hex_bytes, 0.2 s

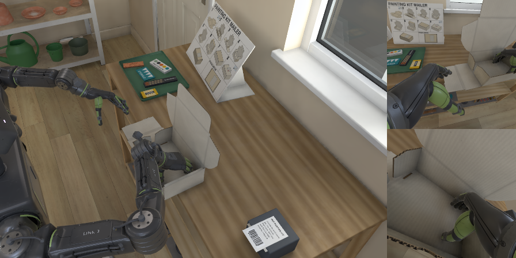R -51 1027 791, 1 100 1, 87 -1 50, 77, tips 12 0 124, 21 93 126, 4 91 125, -12 94 122, -27 95 107. L -291 953 1007, 36 79 -50, -83 3 -56, 96, tips 15 9 124, 21 -101 126, 4 -103 125, -13 -104 122, -27 -101 104. Base. Camera 1843, 2 71 70, 100 -2 0

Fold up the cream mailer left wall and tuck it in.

7FE7FC7FD7F87FE80034F8008008008008008008008008008008008008008008006478507F284A9C179D000800800800800800800800800800800800800800800800800800800
